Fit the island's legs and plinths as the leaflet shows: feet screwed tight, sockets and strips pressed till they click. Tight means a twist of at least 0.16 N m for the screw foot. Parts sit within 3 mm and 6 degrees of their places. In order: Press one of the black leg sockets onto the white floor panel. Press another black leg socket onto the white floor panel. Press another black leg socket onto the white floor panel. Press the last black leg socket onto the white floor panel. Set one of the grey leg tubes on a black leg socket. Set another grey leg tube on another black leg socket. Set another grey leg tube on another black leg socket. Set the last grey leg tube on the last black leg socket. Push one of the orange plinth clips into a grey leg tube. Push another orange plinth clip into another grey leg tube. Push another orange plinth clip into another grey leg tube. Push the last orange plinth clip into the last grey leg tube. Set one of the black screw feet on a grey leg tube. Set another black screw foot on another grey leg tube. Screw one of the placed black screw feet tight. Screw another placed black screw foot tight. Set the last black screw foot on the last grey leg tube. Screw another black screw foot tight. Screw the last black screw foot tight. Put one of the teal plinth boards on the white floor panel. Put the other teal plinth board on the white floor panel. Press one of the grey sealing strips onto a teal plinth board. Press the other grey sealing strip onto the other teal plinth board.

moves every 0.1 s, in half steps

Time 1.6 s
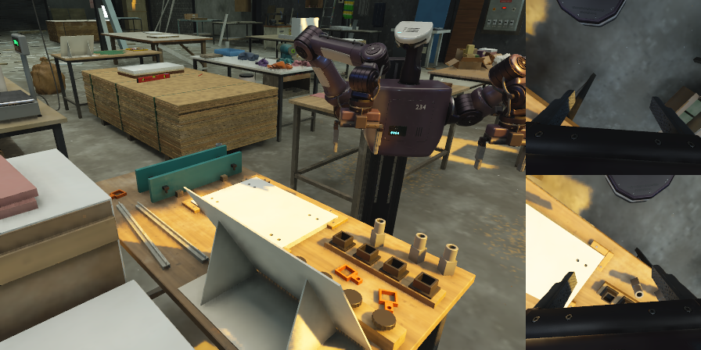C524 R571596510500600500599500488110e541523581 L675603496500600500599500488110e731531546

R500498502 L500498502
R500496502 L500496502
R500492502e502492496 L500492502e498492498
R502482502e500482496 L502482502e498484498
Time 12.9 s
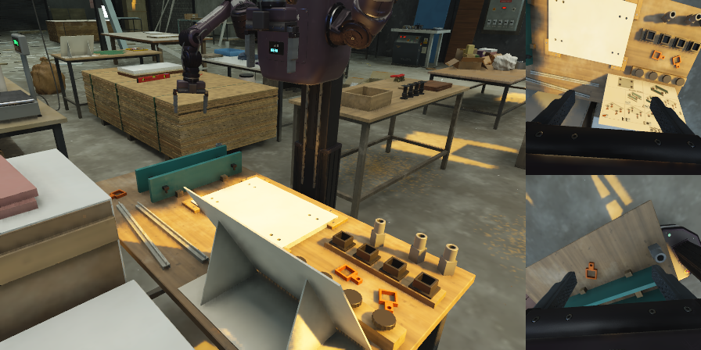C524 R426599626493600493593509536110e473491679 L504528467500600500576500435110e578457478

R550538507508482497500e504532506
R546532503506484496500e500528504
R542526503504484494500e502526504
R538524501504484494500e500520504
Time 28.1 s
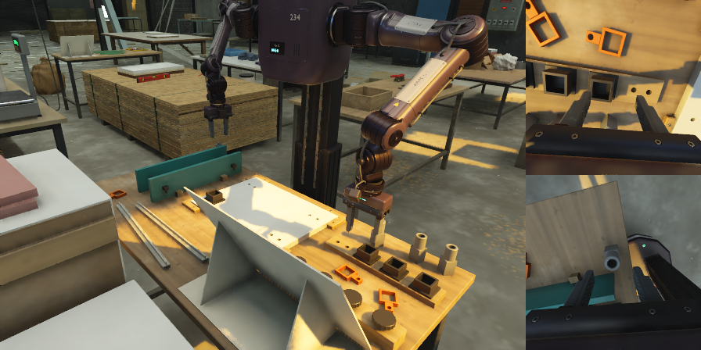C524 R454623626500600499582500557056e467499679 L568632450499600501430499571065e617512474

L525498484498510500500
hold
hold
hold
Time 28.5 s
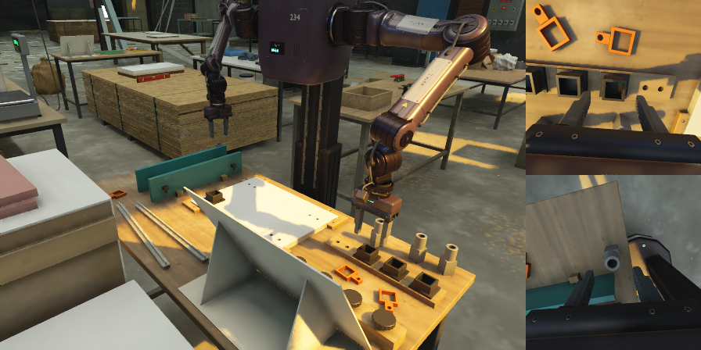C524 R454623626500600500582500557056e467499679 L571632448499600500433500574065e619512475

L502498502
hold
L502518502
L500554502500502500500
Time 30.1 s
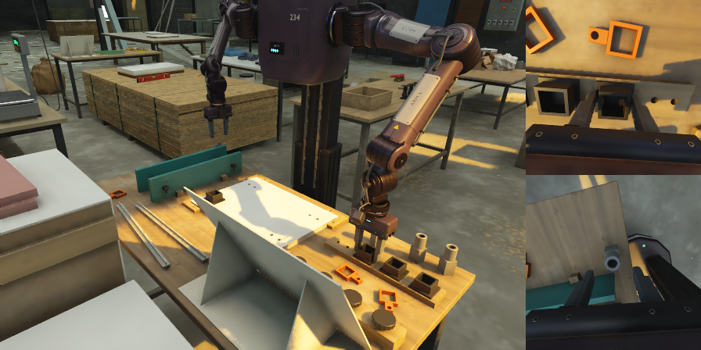C524 R454623626500600500582500557056e467499679 L571646448500600500433500575042e611517470

L502498502500500500460
L500500502500500500490
L500500502500500500490
L500474502500500500490
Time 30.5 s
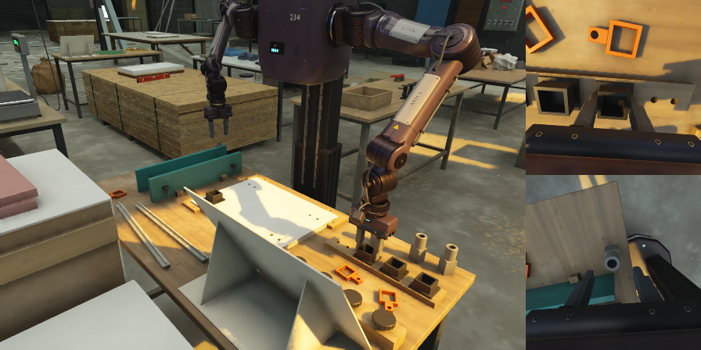C524 R454623626500600500582500557056e467499679 L571645448500600500433500575041e611517470

L500428500
L489422521
L462458562
L442488586
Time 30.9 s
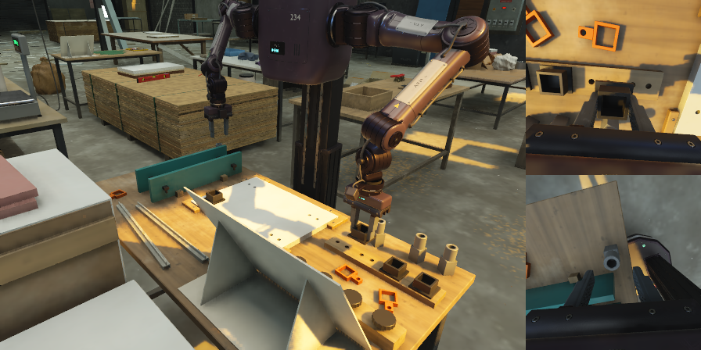C524 R454623626500600500582500557056e467499679 L565633457500600500433500575041e618513474

L436498594
L438500594
L438498592
L438498592
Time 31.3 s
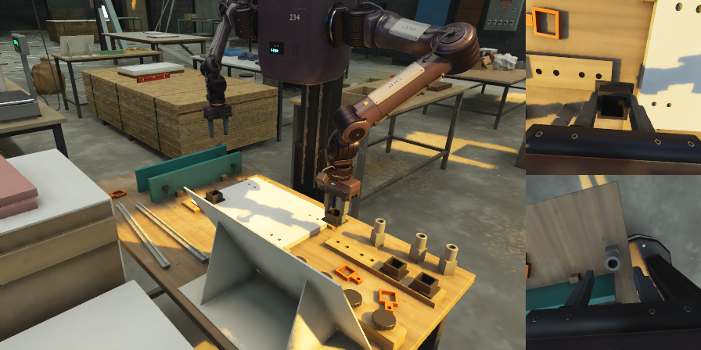C524 R454623626500600500582500557056e467499679 L551633477500600500433500575041e611516470

L440498592e434524470
L440498594e422524467
L438496592e412532472
L438498590
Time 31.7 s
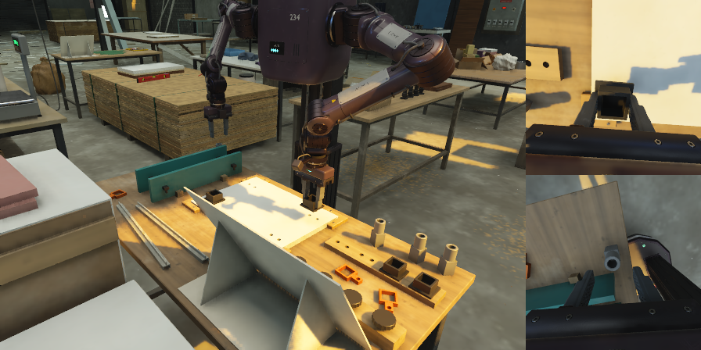C524 R454623626500600500582500557056e467499679 L537633497500600500433500575041e594522463

L440498592
L440498592
L440498592
L440498592
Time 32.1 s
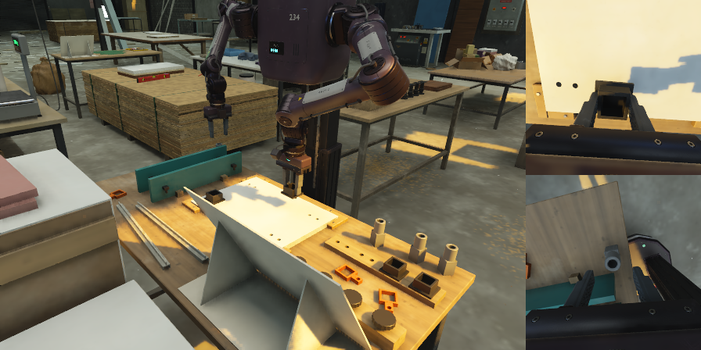C524 R454623626500600500582500557056e467499679 L523633518500600500433500575041e570533463

L440498590e379542534
L440498590e383536544
L440496592e380524554
L440496592e372498562
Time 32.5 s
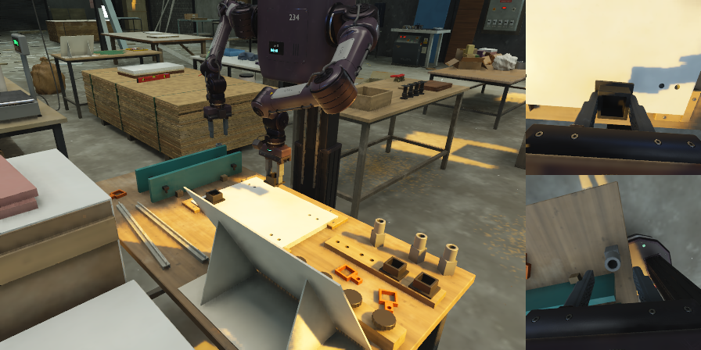C524 R454623626500600499582500557056e467499679 L509632538500600500433500575041e544541473

L440498590e375484570
L442498588e391480577
L444496584e415492578
L460496563e448502559
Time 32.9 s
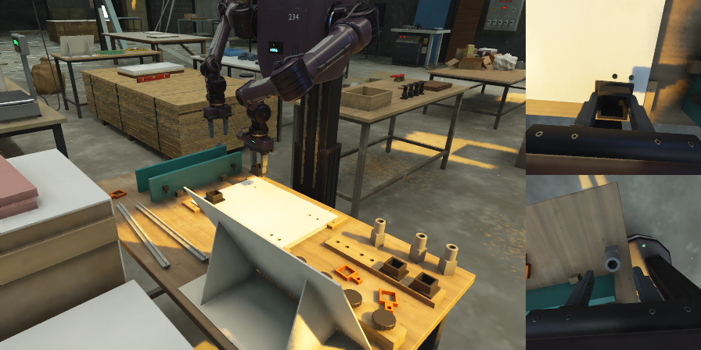C524 R454623627501600499582500557056e467499679 L496632557500600500433500575041e520538489

L484498529
hold
hold
hold
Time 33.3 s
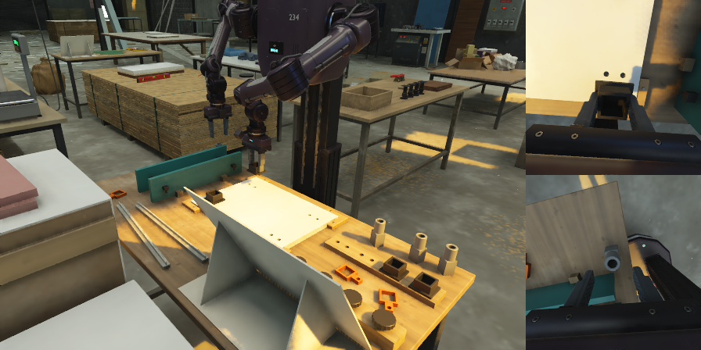C524 R454623626500600500582500557056e467499679 L495632558500600500433500575041e517538492

hold
L487526489
L473550478
L481546481500498502500
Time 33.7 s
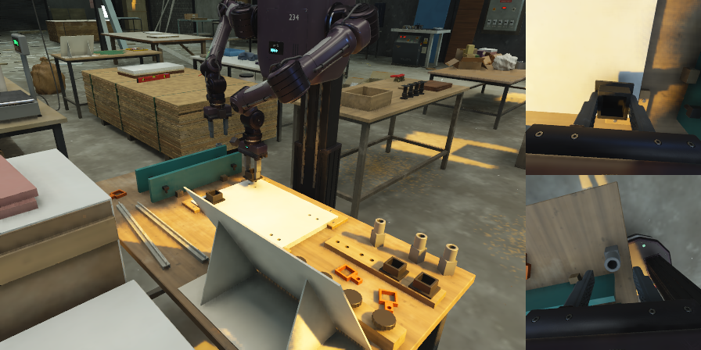C524 R454623627500600499582500557056e467499679 L491639555500600500433500574041e518540493

L497528492
L502520498
L502520500
L502524502
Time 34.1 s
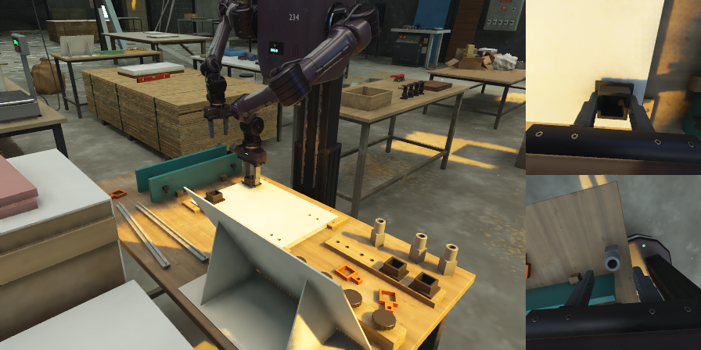C524 R454623627500600499582500557056e467499679 L491644555499600500433500574041e519542494

L502526502
L504522500
hold
L504506500
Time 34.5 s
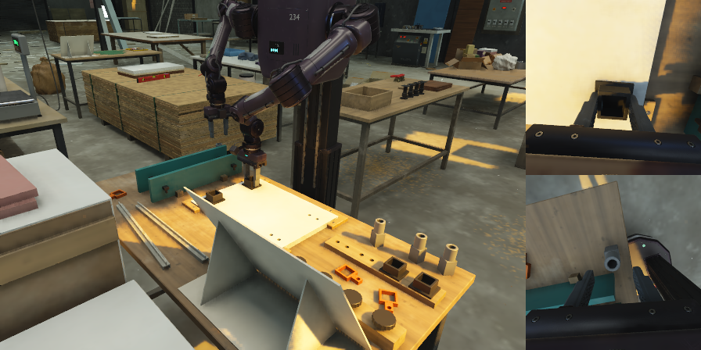C524 R454623626500600499582500557056e466499679 L491645555499600500433500574041e519543494

L504496500
L504494500
hold
hold
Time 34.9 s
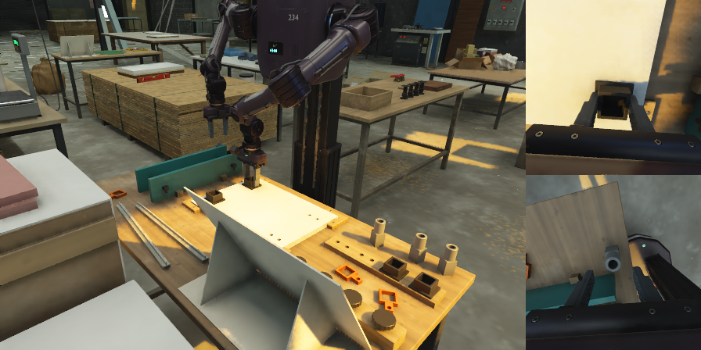C524 R454623626500600499582500557056e467499679 L491645555499600500433500574041e519543494

hold
L502494500500500500524
hold
hold
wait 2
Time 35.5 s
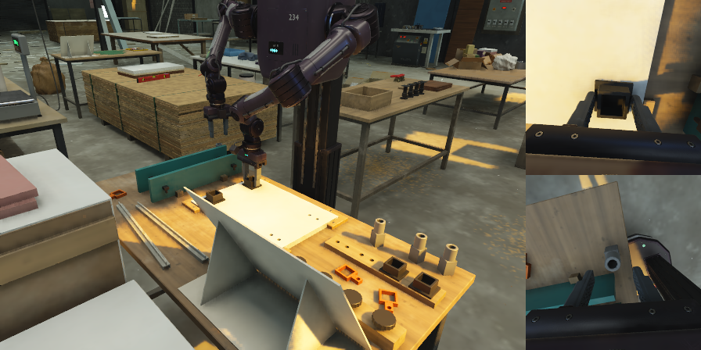C524 R454623627500600499582500557056e467499679 L491644555499600500433500574059e519543494

hold
L502494500
L502464500
L508438495500500498500
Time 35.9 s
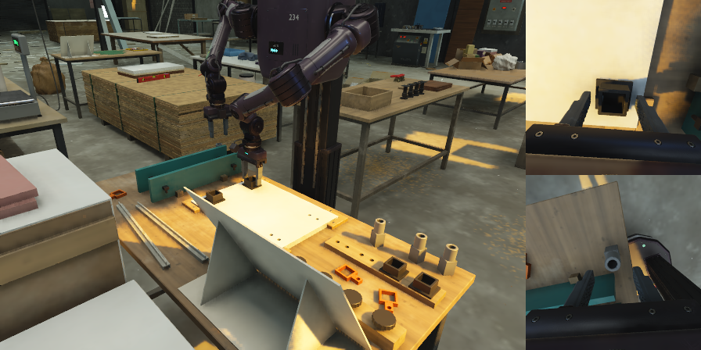C524 R454623626500600499582500557056e467499679 L491641555499600500433500574065e519541493

L533454462
L559482430
L570496412
L572498411e573470427
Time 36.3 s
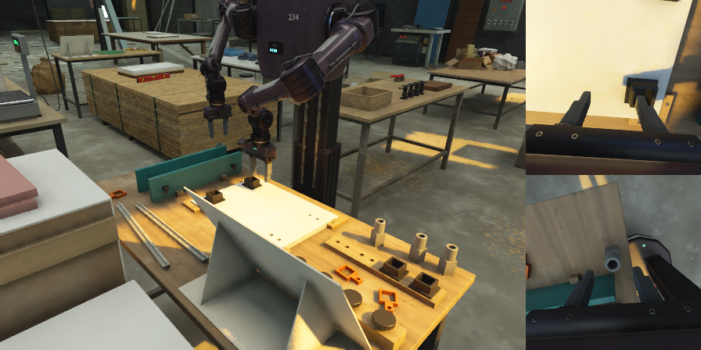C524 R454623626500600499582500557056e467499679 L501635542500600500433500574065e528536480

L572498413e579464431
L570498414e586464438
L568498414e594464446
L568498414e606462451
